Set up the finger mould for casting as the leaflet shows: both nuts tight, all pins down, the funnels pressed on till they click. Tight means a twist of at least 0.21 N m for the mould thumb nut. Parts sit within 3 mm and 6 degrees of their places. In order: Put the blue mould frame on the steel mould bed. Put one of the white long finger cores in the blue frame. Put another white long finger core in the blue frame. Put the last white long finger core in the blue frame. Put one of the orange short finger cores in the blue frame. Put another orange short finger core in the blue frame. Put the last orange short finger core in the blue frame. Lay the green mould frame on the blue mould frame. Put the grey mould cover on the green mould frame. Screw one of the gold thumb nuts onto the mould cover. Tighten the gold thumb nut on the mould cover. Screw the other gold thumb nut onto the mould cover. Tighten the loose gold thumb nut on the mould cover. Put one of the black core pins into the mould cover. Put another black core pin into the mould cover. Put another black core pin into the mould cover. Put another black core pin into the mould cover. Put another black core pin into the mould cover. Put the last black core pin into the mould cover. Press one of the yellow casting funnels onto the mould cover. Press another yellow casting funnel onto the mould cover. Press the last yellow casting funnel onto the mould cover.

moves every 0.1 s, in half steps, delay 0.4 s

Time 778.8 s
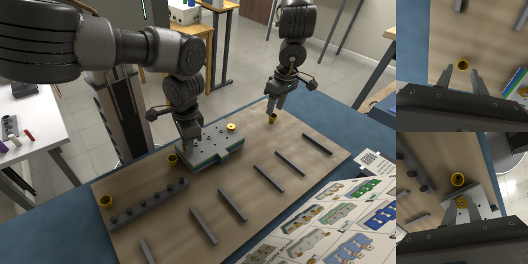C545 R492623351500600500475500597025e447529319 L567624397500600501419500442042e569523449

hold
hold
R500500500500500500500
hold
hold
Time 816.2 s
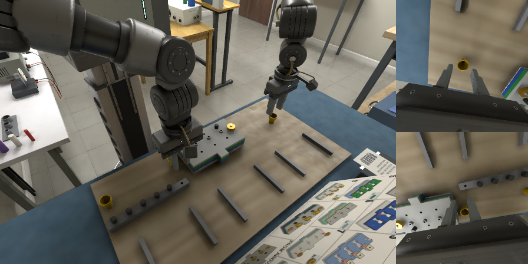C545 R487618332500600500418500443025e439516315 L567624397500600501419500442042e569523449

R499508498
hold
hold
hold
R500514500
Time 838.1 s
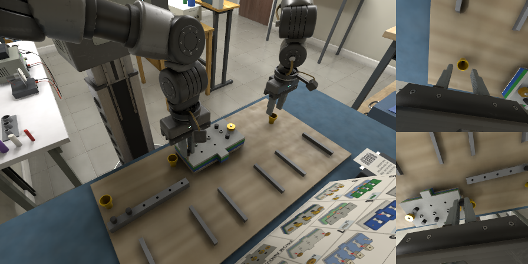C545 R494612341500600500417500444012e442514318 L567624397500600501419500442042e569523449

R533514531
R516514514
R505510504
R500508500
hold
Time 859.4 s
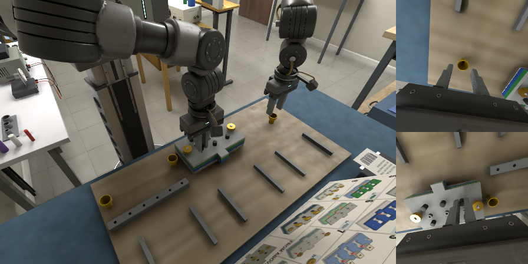C545 R502621352500600500417500444012e454525326 L567624397500600501419500442042e569523449

hold
hold
R498502501500500500515
R498502501500500500510
hold
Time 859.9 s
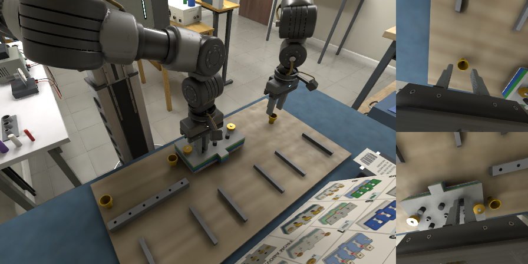C545 R502624352500600500417500444012e454528326 L567624397500600501419500442042e569523449

hold
R500498500
R500488500
R500476500
R489460497500514500500
R476450496500532500520
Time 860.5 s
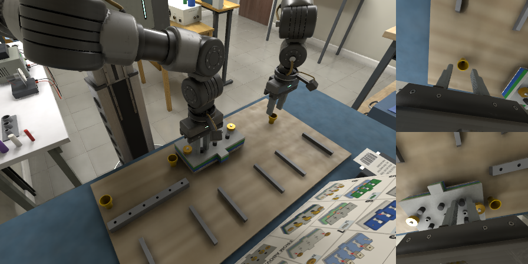C545 R502625352500600500417500444022e454528326 L567624397500600501419500442042e569523449

R457456491500556500500
R442470489500578500500e460474468
R433490487501592502500e455480464
R432506488503594501500e454496462
R434526488501588502500
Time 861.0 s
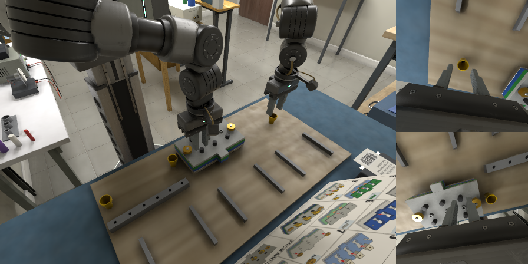C545 R500618351500600500413500451022e452524324 L567624397500600501419500442042e569523449

R443542490500578500500
R461546493500554500500
R479538496500528500500
R493524500
R498514501
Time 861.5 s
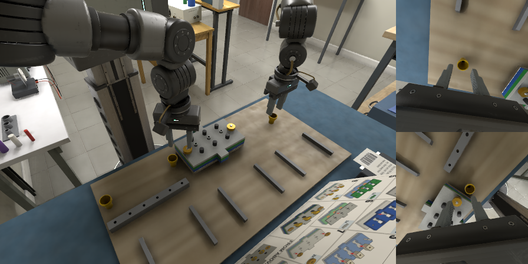C545 R485616349500600500402500519042e441522315 L567624397500600501419500442042e569523449

R501506502
R500502500500500500500
hold
hold
hold
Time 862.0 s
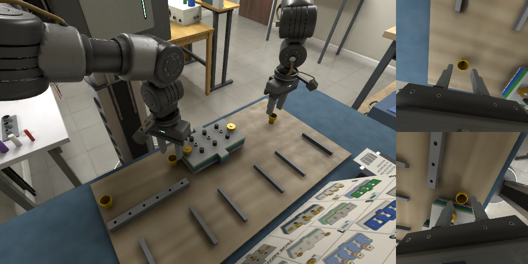C545 R480624348500600500410500543042e438529312 L567624397500600501419500442042e569523449

R500512500
R502524499
R500530500
R500524500
R500514500
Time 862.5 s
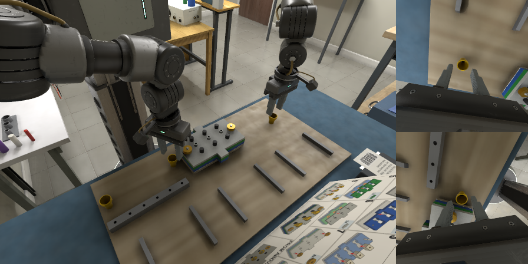C545 R480624348500600500410500543042e438530312 L567624397500600501419500442042e569523449

R501508502
hold
hold
hold
R499500498500500500460
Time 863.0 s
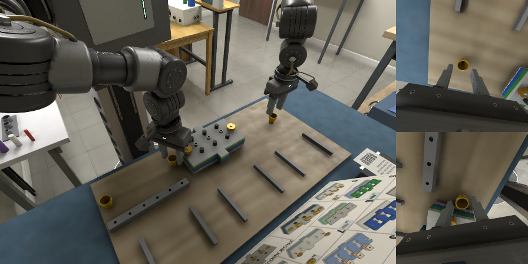C545 R480630347500600500410500543042e439534312 L567624397500600501419500442042e569523449

R499500498500500500460
R500500500500500500460
R500500500500500500465
hold
hold
R498492501
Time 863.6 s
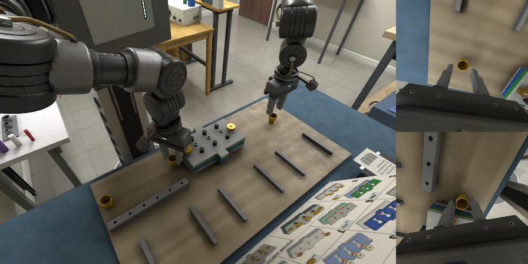C545 R480630347500600500410500543029e439534312 L567624397500600501419500442042e569523449

R498480501
R500458500
R500434500e494446501
R511422507e501432509
R529424520501498502500e518424526
R555440537501494502500e546434549
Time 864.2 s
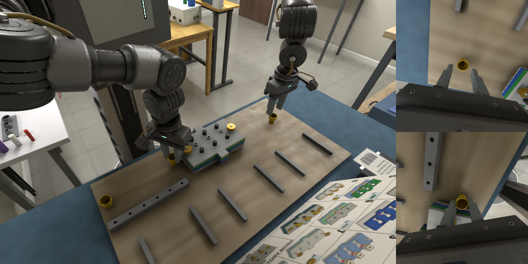C545 R480628348500600500410500543028e439533312 L567624397500600501419500442042e569523449

R581456549500490500500e565452566
R595478560500488500500
R598496562500488500500
R585512556500490500500
R564524541
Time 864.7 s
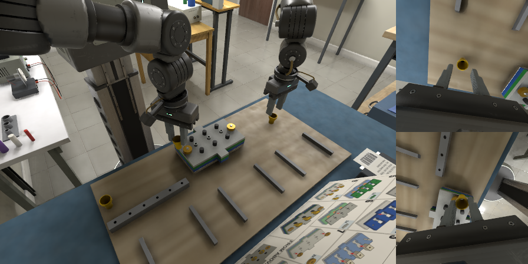C545 R487612352500600500409500541028e442518317 L567624396500600501419500442042e569523449

R538526524499496498500
R515522510
R504516502
R499510498
hold
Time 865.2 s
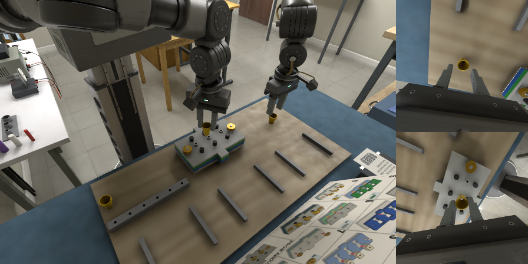C545 R507613364499600500406499534028e459518334 L567624397500600501419500442042e569523449

hold
hold
R498502501
R497504499
R497508499500494500500
R500508500500484500500
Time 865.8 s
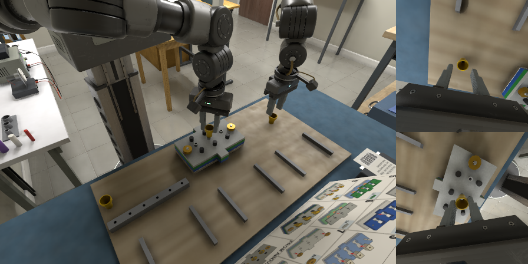C545 R508616365500600500405500533028e461521336 L567624397500600501419500442042e569523449

R500508500500472500500
R500508500500464500500
R500508500500466500500
R498510501500476500500
R500512500502484499500
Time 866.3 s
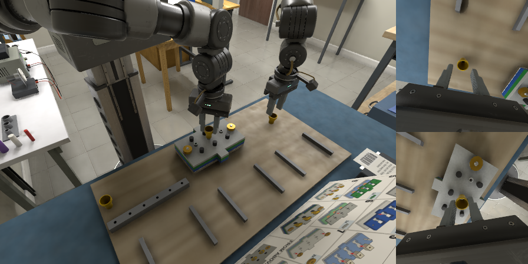C545 R508617365500600500404500526028e461522336 L567624397500600501419500442042e569523449

R498510501502490499500
R500508500500494500500
hold
hold
L501514497500502500500
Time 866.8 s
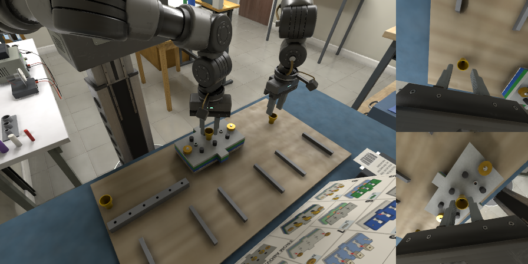C545 R508619365500600500400500505028e461522336 L567624397500600501419500442042e569523449

L500528493498504501500
L501534495498504501500
L502526496
L502516499
L500510500
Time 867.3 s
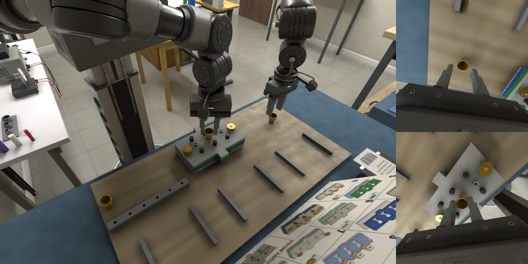C545 R508619365499600500400499504028e462522336 L567625396500600500418500442042e569523449

L500504500
hold
hold
R498508501500500500515 L500500500500500500460
R498508501500500500509 L500500500500500500460
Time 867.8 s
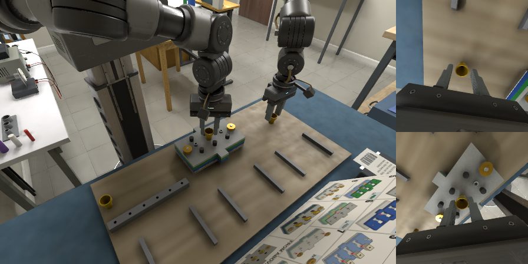C545 R508619365499600500400499503028e462522336 L567630396500600500418500443042e569527448

R498508501500500500500 L502500499500500500460
L500500500500500500465
hold
hold
R500490500 L500494500
R500474500 L500486500
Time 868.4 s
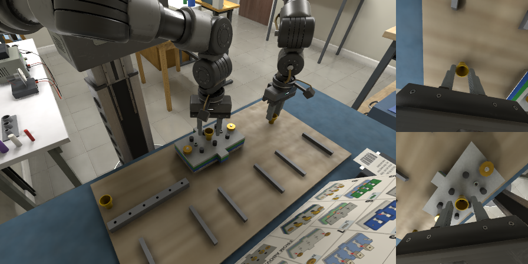C545 R508620365499600500400499503041e462523336 L567630396500600500418500443029e569527448

R490466492500498500500e486464492 L495468496
R472466482500492500500e475464478 L484452493500502500500
R448476464500486500505e456468454 L461438482502504499500
R426484444500482500500 L432436469502506499500
R409492431500478500500 L408442456502508499500
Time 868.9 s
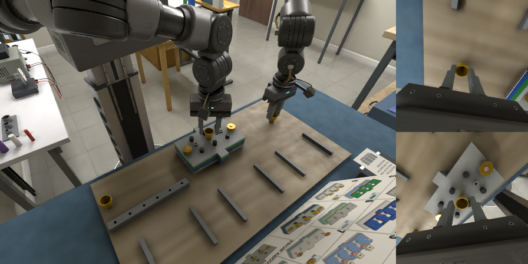C545 R508618365500600500400500503037e461521336 L567629396500600500418500443029e569527448

R404496427500474500500 L396452448500510500500
R403500428500474500500 L391464447500510500500e461472432
R404504430500474500500 L389476448501510502500e454476425
R405506432501476502500 L387486449501510502500
R405508429501476502500e407492447 L388496446500510500500
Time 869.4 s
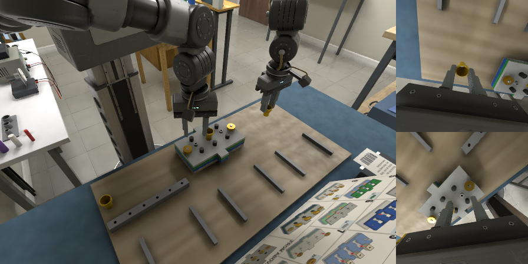C545 R495613356500600500400500492042e450514325 L556616391500600500416500446029e566518444

R405510429500476500500 L398506452498508501500
R405512429500474500500 L422520463498506501500
R405516432500474500500 L452524478
R407518432500476500500 L478522490500502500500
R412524436498476501500e392534465 L493516497
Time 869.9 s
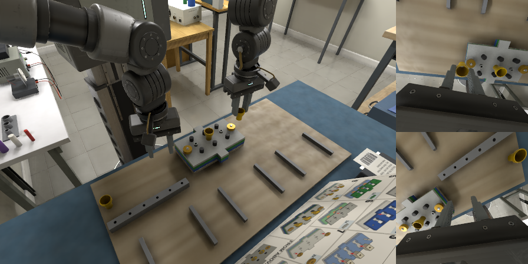C545 R472614338500600500404500471042e428512310 L530611378500600500411500454029e555514426

R418528438498478501500e399542472 L500510500
R432532450501482502500e418550480 L500506500
R454528467501488502500e446542488 L500502500
R476524484
R491516494
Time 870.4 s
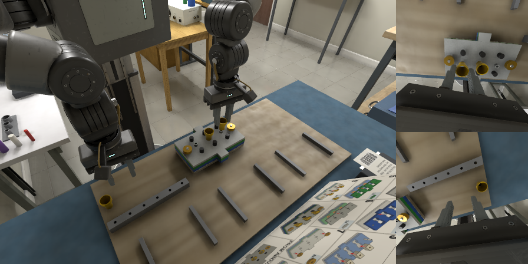C545 R450618322501600500413501452042e403516299 L518615372500600500410500456029e549518417

R499508498
hold
hold
hold
R500500500
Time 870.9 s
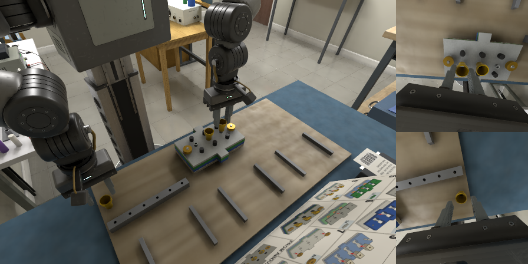C545 R439624314500600501417500444042e390524296 L518616372500600500410500456029e549518417

L499504503
L499506505500494500500
L498508504500484500500
L498508501500472500500
L500508500500464500500
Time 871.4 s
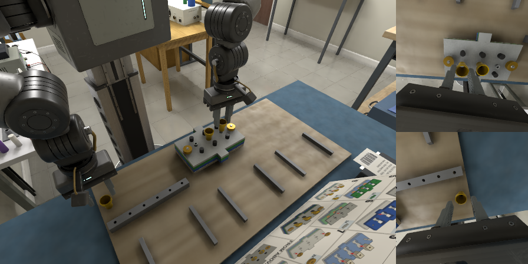C545 R439624314500600501417500444042e390524296 L518616372500600500410500456029e549518417

L500510500500466500500
L500510500500476500500
L500512500500484500500
L501510502500490500500
hold
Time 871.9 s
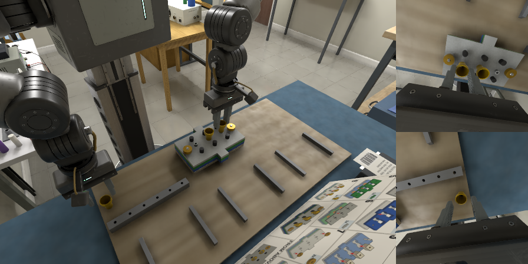C545 R439625314500600501417500444042e390524296 L518618373500600500420500440029e550520417

L501506502
hold
hold
R501514502
R502526503
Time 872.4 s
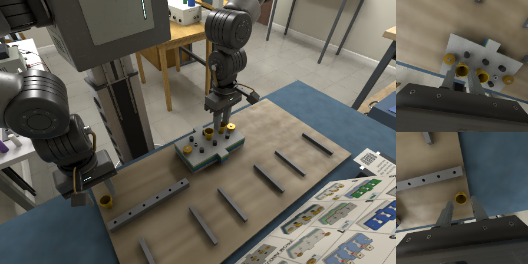C545 R439624314500600501417500444042e390524296 L518619373500600500427500432029e550523417

R502530503
R503522501
R502514499499500498500
R500508500
R500504500
hold
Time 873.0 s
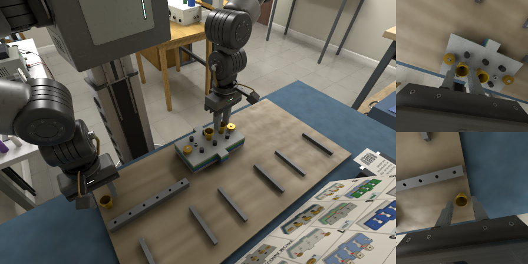C545 R439629314500600501417500444042e391527296 L518619373500600500427500432029e550523417

hold
R500500500500500500460 L501506502500500500515
R500500500500500500460 L501506502500500500508
R500500500500500500460
R502500499500500500471
hold
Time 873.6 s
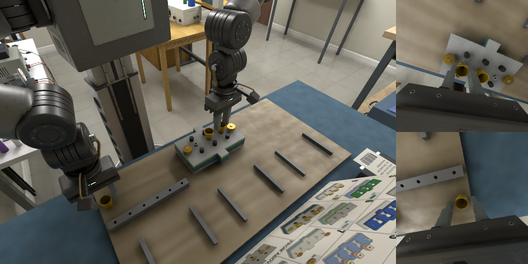C545 R439630314500600500417500444042e391529296 L518619373500600500427500432029e550523417

L498498501
R499494503 L498490501
R501486502 L500474500
R505470504 L510458508
R514458512 L522448521
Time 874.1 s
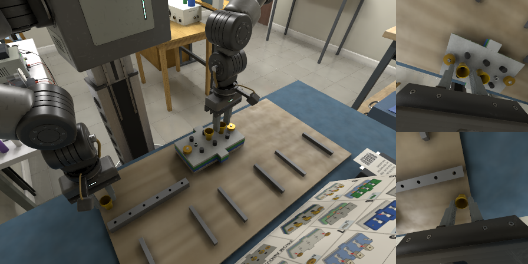C545 R440630314500600500417500444028e391529296 L518620373500600500427500432037e550523417

R533448527500502500500 L544446541500500500503e530452554
R559446546499504503500 L563452562
R580452559499506503500 L579464572
R590462567501506502500e605468527 L581478575
R593470568500506500500 L569490563
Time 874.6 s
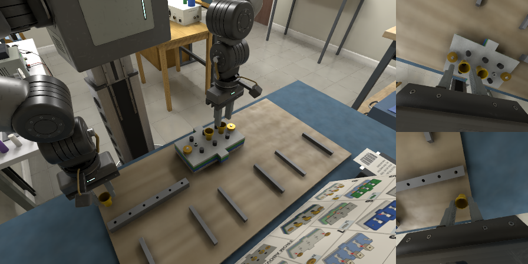C545 R441626315501600500417501444028e391526296 L520613374500600499427500432037e552518420

R591476569500506500500 L548498544
R590480567499506498500 L526502524
R591484569502508499500 L512504512
R591488569502508499500 L506506506
R592492571500506500500e593494556
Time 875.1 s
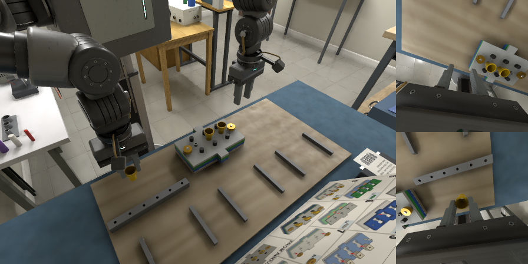C545 R458615328499600500415499447028e412518301 L536606390500600499427499432040e562512439

R592498571499506498500e592500563
R591504569499506498500e590508567
R579510560500506500500e572512557
R559516544502504499500
R536518525
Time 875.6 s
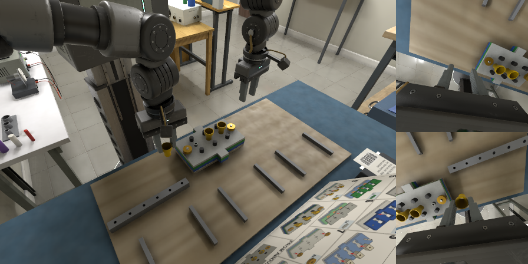C545 R480611345500600500412500453028e436516313 L540606393500600500427500432040e565513444

R516516511
R502512503 L497498499
R500508500
hold
R500502500 L500500500
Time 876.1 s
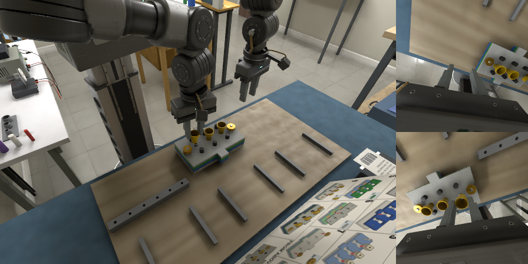C545 R497614358500600500410500456028e452519325 L540607393500600500427500432040e565513444

hold
hold
hold
hold
R498502501
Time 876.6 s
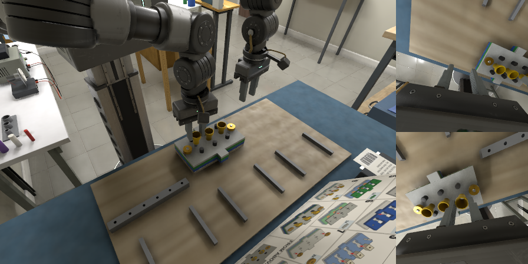C545 R498616358500600500410500456028e453521326 L540606393500600500427500432040e565512444

R497506502500496500500
R498508501500484500500
R497508499500472500500
R499508498500464500500
R500508500500466500500
R500512500500476500500
R500514500500484500500
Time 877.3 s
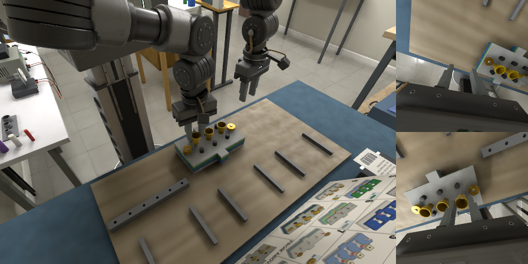C545 R497617358500600500412500453028e453521326 L540606393500600500427500432040e565512444

R500510500500490500500
R498506501
hold
hold
R500500500500500500500
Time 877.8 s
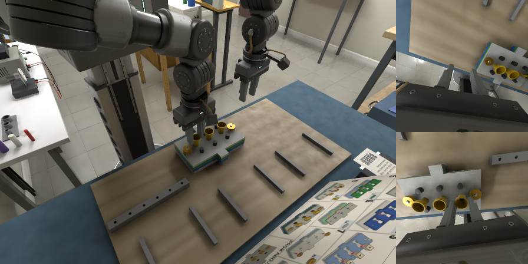C545 R497619358500600501425500434028e453522326 L540606393500600500427500432040e565513444

hold
hold
hold
R500500500500500500515
R500500500500500500509
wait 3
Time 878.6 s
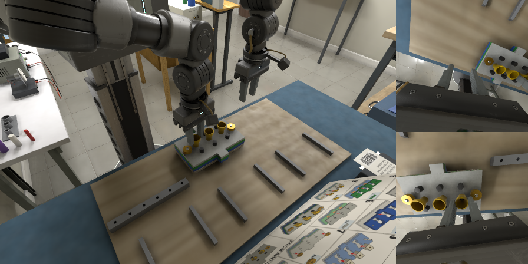C545 R497619358501600501427501432028e453522326 L540606393500600500427500432040e565512444

R500490500498500501500
R499476498
R493456497
R486442492500500500520
R468434482
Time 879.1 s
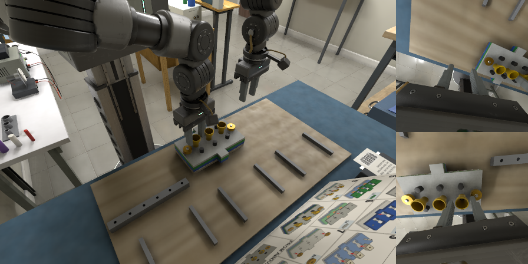C545 R497619358501600501427501432037e453522326 L540606393500600500427500432040e565512444

R450432467
R432438457
R423448451
R424460452e421462459
R432472457
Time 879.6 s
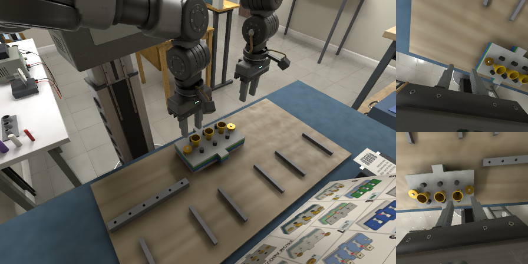C545 R494607356500600500427500432047e449514324 L540606393500600500427500432040e565512444

R451488469
R467500480
R484504489
hold
hold
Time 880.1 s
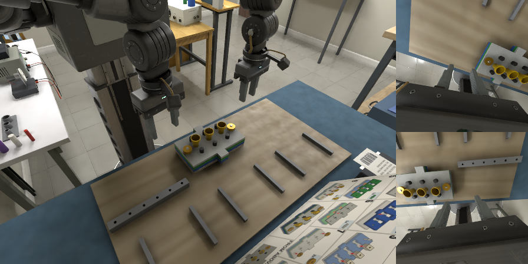C545 R477597345501600500427501432057e431504314 L540606393500600500427500432040e565513444

hold
hold
hold
hold
hold
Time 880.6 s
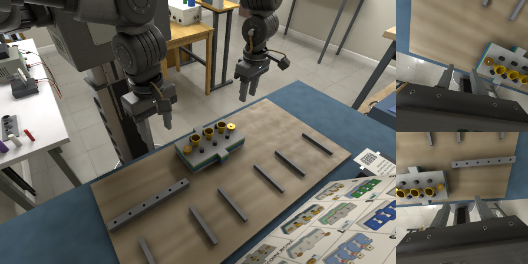C545 R474598343500600500427500432057e427505311 L540606393500600500427500432040e565512444

hold
hold
hold
hold
hold
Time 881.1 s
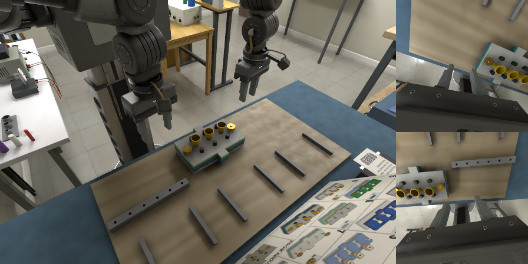C545 R474598343500600500427500432057e427505311 L540606393500600500427500432040e565512444

done
